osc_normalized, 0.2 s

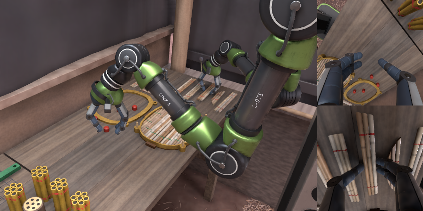R 362 -442 21, 0 0 -100, -99 11 0, 26, tips 0 -22 145, 12 21 147, -12 21 147. L 493 223 168, 0 0 -100, 87 50 0, 36, tips 0 27 145, 12 -26 147, -12 -26 146. Base. Camera 91 787 675, 34 -78 -53, -90 -43 5

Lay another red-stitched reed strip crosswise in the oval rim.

[0.106, 0.027, 0.027, 0.002, 0.003, -0.015, 0.64, 0.000, 0.000, 0.000, 0.000, 0.000, 0.000, 0.000, 0.000, 0.000, 0.000, 0.000, 0.000, 0.000, 0.000, 0.000, 0.42, 0.000, 0.000, 0.000, 0.000, 0.000, 0.000, 0.000, 0.000, 0.000, 0.000, 0.000, 0.000]
